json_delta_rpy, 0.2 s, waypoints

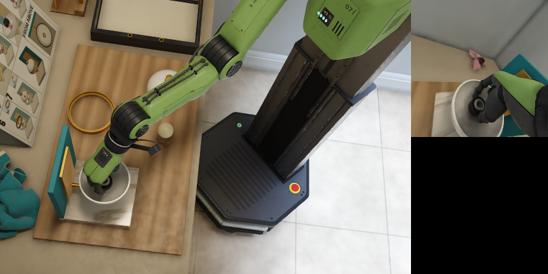R 663 -110 139, 0 0 -100, 99 11 0, 14, tips -1 26 124, 30 65 125, 6 45 69, -10 42 62. Base. Camera 864 253 1357, -37 -23 -90, -76 63 15

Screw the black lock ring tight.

{"arm": {"position": {"x": -0.1, "y": -0.2, "z": 0.2}, "rotation": {"roll": 0.1, "pitch": 0.0, "yaw": 0.0}, "grip": 0.03, "thumb": {"thumb_x": 12.0, "thumb_y": 6.0, "thumb_z": -1.0}, "index": {"index_x": -9.0, "index_y": -6.0, "index_z": -2.0}, "middle": {"middle_x": 0.0, "middle_y": 0.0, "middle_z": -0.7}, "ring": {"ring_x": 0.0, "ring_y": 0.0, "ring_z": 0.1}}}
